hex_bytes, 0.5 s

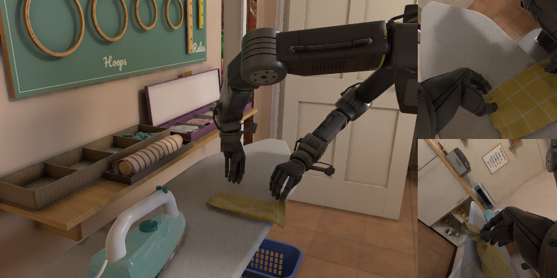R 194 445 878, -46 82 -34, -43 -54 -72, 0, tips 14 38 105, 19 45 106, 2 38 105, -11 38 103, -23 40 92. L 74 431 973, -16 85 -51, -37 -53 -76, 28, tips 12 -19 104, 18 -60 105, 3 -59 106, -11 -60 102, -23 -62 92. Base. Camera 1366, 0 30 95, 100 0 0

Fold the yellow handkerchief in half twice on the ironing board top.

83378C86367279582FFFF800800800800800800800800800800800800800800800800800800800800800A6A800800800800800800800800800800800800800800800800800800
